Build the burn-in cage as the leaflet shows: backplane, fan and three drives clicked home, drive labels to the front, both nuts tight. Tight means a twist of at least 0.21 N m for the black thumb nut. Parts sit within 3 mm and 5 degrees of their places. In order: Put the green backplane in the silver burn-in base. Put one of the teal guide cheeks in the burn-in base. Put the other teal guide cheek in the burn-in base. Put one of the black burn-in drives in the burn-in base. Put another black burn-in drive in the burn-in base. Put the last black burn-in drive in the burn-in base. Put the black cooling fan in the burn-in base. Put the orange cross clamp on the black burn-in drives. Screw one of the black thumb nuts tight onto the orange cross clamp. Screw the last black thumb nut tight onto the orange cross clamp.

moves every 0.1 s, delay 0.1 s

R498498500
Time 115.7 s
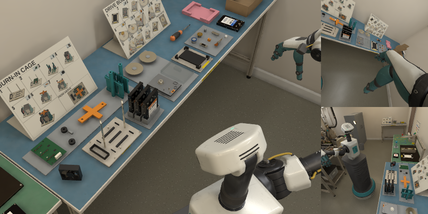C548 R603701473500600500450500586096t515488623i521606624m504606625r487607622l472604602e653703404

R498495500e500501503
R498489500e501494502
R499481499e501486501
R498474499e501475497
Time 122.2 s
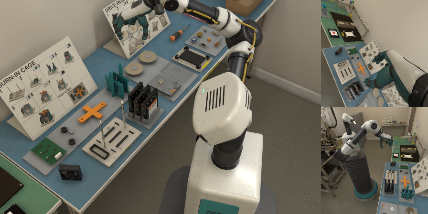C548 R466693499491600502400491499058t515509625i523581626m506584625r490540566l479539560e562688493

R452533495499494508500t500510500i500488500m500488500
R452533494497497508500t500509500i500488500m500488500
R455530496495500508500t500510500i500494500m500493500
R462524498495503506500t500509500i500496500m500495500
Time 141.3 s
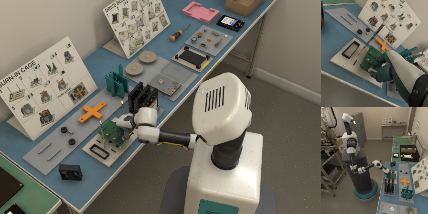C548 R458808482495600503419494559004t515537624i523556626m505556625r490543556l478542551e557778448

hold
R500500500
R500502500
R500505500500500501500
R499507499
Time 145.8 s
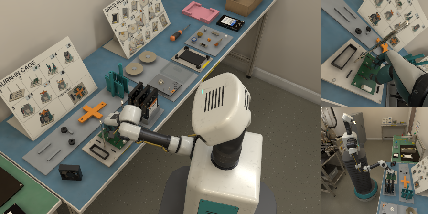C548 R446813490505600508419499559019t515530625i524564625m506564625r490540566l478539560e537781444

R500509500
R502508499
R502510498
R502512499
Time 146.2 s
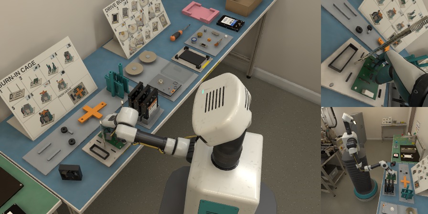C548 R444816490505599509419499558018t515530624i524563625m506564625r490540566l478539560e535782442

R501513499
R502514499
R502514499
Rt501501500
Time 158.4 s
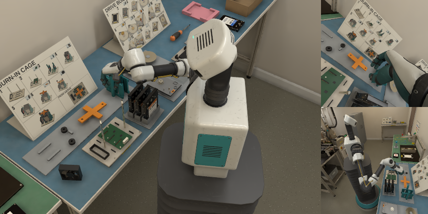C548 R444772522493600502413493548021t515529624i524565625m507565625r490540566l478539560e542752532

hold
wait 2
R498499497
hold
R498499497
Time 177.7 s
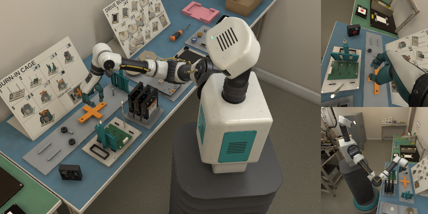C548 R429782511523597496412519457021t515529624i524564626m506565626r490540566l479539559e514756527

R502493539504527491500
R503493540505527492500
R504493539505527493500
R505492539505527494500
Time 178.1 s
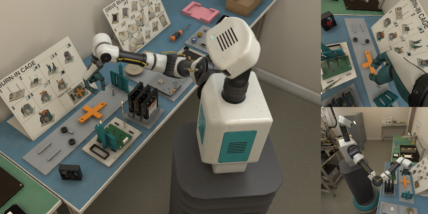C548 R430780527533594490405532494021t515529624i524564626m506565626r490540566l479539559e513750530

R507493540505528494500
R508493539505527495500
R509493539505527496500
R510492539506527496500
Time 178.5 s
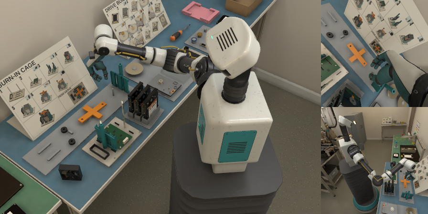C548 R432778544535592482414539532021t515529624i524564626m506565626r490540566l479539559e513746534

R511492539506528497500
R512492538506528497500
R514493538507528498500
R515493538507527498500
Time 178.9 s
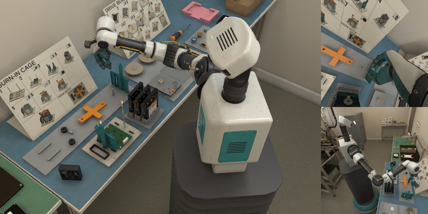C548 R436775562530592475439539569021t515529624i524564626m506565626r490540566l479539559e513741536

R517492538508527499500
R518492536508527500500
R520492536508528500500
R520493535508527500500
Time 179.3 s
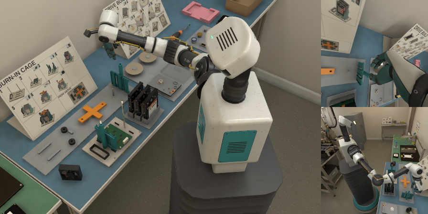C548 R443772578521594475471531591021t515529624i524564626m506565626r490540566l479539559e515738539

R521492535509527501500
R523492534510527501500
R525492533510527501500
R527492532511527502500
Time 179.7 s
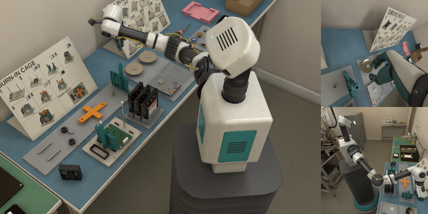C548 R450770591512597479503521598021t515529624i524564626m506565626r490540566l479539559e515736540

R528492530511526502500
R529493530511525502500
R527493528510524502500
R523494523509521502500
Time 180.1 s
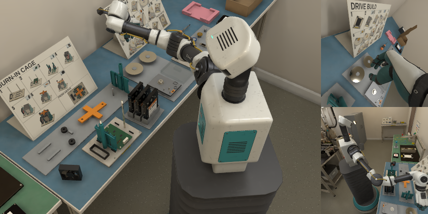C548 R460768605503600491539507592021t515529624i524564626m506565626r490540566l479539559e517732542

R516495515507515501500
R510497507504508500500
hold
hold
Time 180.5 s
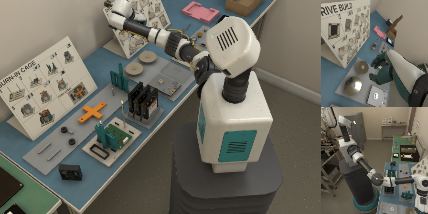C548 R467767613500600500559500581021t515529624i524564626m506565626r490540566l479539559e515732541

hold
hold
hold
R503498497
hold
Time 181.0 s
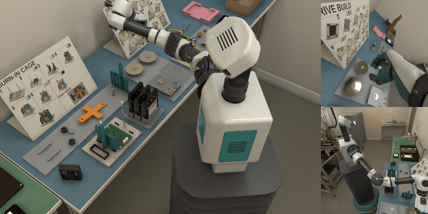C548 R467767613501600500559500581021t515529624i524564626m506565626r490540566l479539559e516732541

hold
hold
hold
B502507500
B506519500
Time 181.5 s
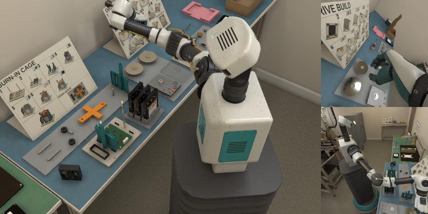C548 R468767613501600500559500581021t515529624i524564626m506565626r490540566l479539559e516732542

B511532500
B514543500
B517552500
R502497494 B519556500
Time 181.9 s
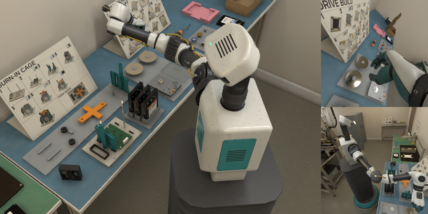C548 R464767601501600500559500581021t515529624i524564626m506565626r490540566l479539559e514732529

R504500498 B519557500
B518555500
B516549500
R501500502 B513540500
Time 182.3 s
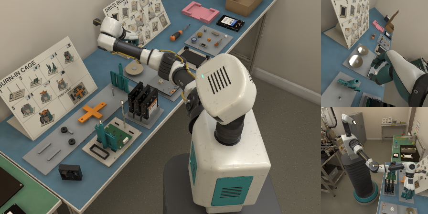C548 R457766571501600500559499581021t515529624i524564626m506565626r490540566l479539559e506732499

B509529500
B505515500
hold
hold
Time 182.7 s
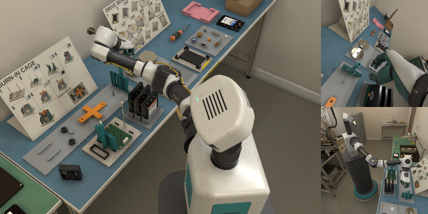C548 R454766560501600500559499581021t515529624i524564626m506565626r490540566l479539559e503732489

hold
hold
hold
hold
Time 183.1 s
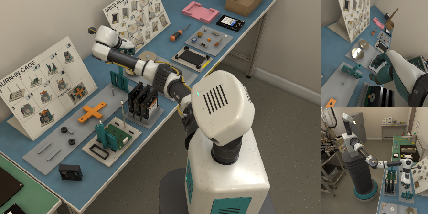C548 R455767562500600500559500581021t515529624i524564626m506565626r490540566l479539559e503732490

hold
hold
hold
hold
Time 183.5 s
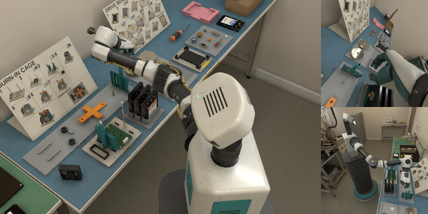C548 R455767561501600500559500581021t515529624i524564626m506565626r490540566l479539559e503732490

hold
R502508498
R503520500
R504536501
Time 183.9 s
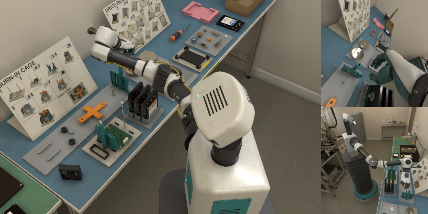C548 R455769562501600500559500581021t515529624i524564626m506565626r490540566l479539559e503734489

R504543503
R504540502
R502529500
R502515498
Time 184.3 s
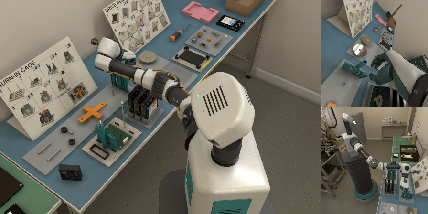C548 R456784563501600500559500581021t515529624i524564626m506565626r490540566l479539559e501739486

R501506498
R502501498
hold
hold
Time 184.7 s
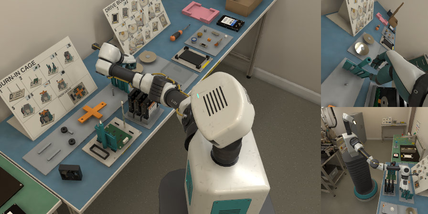C548 R456789563501600500559500581021t515529624i524564626m506565626r490540566l479539559e499741484

hold
hold
R501501497
R501504497500500501500
R501509497
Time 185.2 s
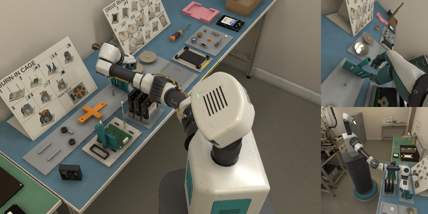C548 R456790564501600500559500581021t515529624i524564626m506565626r490540566l479539559e499741484

R502512497
R501515496
R501515497t500505500i500494500m500494500
R501511497
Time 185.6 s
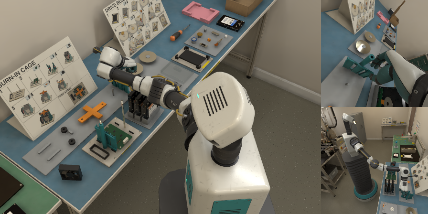C548 R456795563500600500559500581021t515529624i524564626m506565626r490540566l479539559e498743483

R501506497t500505500i500493499m500494499
R502502498t500504500i500493499m500494499
Rt500504500i500494500m500494500
Rt500502500i500499500
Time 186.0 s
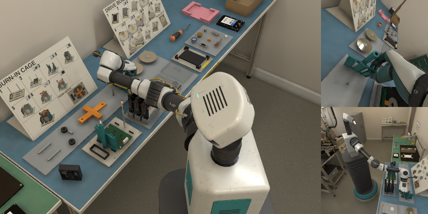C548 R456799563500600500559500581008t515534624i524557625m506557625r490540566l479539559e496744481

Rt501504499i499498499m500499499
Rt502514495i498495497m499496496r500500498l500501498
Rt502522491i497490496m499491494r500500497l500500497
Rt502524490i497488495m499489494l501500497
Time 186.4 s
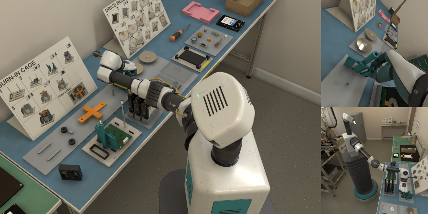C548 R456799563500600500559500581005t515535624i524555625m506556625r490540565l479539559e496744481

Rr500500497l501500497
R502497497t503522491r500500497
R502496497l500500498
Rr500500497l500500498
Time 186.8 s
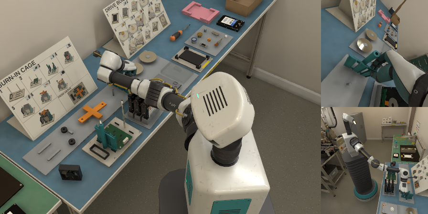C548 R455800563500600500559500581003t515537624i523555625m506555625r490540561l479539555e496744481

hold
Rt502522491r500501497l500501498
hold
hold
R502492497r499501499l500501499
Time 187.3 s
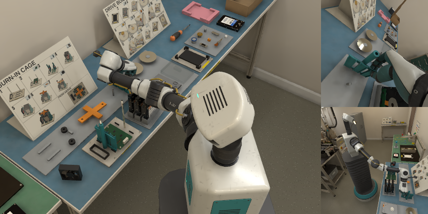C548 R456799563500600500559500581003t515537624i523555625m506555625r490541557l479540552e496744481

R502485497
R502478497
R501473497r500502499l500501499
R500470495
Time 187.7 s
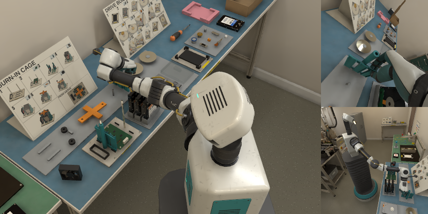C548 R455794563500600500559500581003t515537624i523555625m506555625r490541557l478541551e500742484

R496470491499499500500
R489472483499497500500
R481473475500495500500
R474475468500493500500
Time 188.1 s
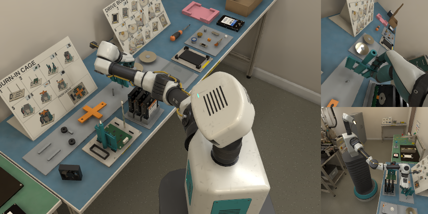C548 R453784560500600500557501582003t515537624i523555625m506555624r490543556l478542551e502740486

R470476463500493500500
R466476459500492500500
R465477459500492500500
R466478460499491500500
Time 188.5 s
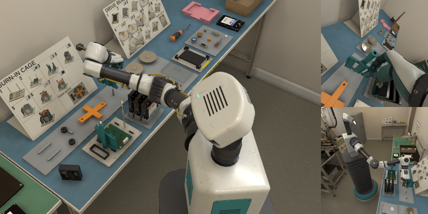C548 R441775546500600500549500587003t515537624i523555625m506555624r490543556l478542551e498742483

R466477461499491500500
R466477461500492500500
R465477459500492501500
R466477460500492501500
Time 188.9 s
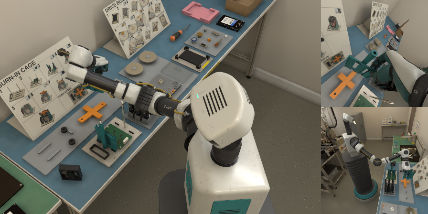C548 R426766530500600500538500593003t515537624i523555625m506555624r490543556l478542551e485746473

R466477460500492500500
R466477461500492500500
R467477461500492500500
R467476460500491501500
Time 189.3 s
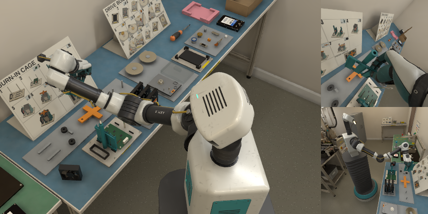C548 R411757514500600499527500596003t515537624i523555625m506555624r490543556l478542551e471745460

R467477460500491501500t501522491m499490495
R468478462500492500500
R470479465500493500500
R478484473501495501500
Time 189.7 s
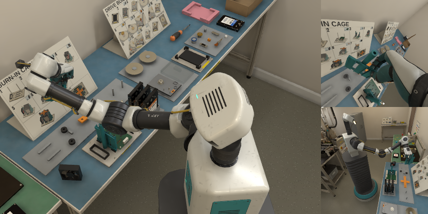C548 R396748497500600499514501599003t514537624i523555625m506555624r490543556l478542551e456736444

R487489482501496501500
R495494492
hold
hold
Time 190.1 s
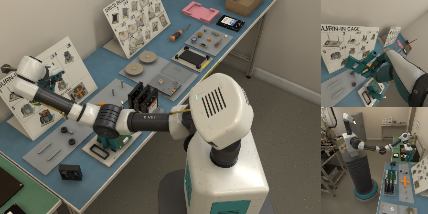C548 R390744491500600500510500600003t514537624i523555625m506555624r490543556l478542551e454734440

hold
hold
hold
hold
hold
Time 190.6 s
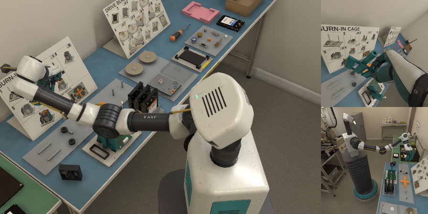C548 R390744491500600500510500600003t514537624i523555625m506555624r490543556l478542551e454734440

hold
R501498500 B500501497
B499504489
B498509477
R503497497 B497514464
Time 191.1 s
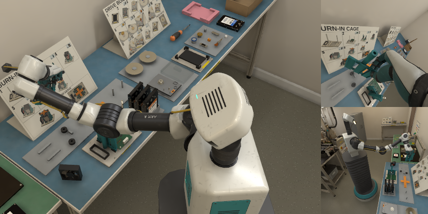C548 R393745494500600500512500599003t514537624i523555625m506555624r490543556l478542551e457734441

B497518454
B496521444
B495524437
B495527431
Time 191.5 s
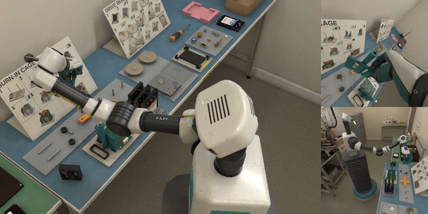C548 R416744505500600500527500596003t514537624i523555625m506555624r490543556l478542551e472734444

B496528426
B496529424
B495529424
B495528426
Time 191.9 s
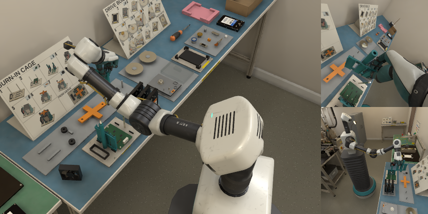C548 R446745515500600500545500589003t514537624i523555625m506555624r490543556l478542551e487734444

B496526431
B496523439
B496520447
B497516458
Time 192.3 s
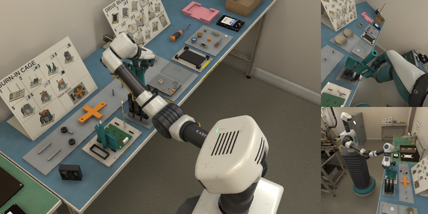C548 R485744518500600500565500576003t514537624i523555625m506555624r490543556l478542551e510734439

B498512468
B498508479
hold
hold
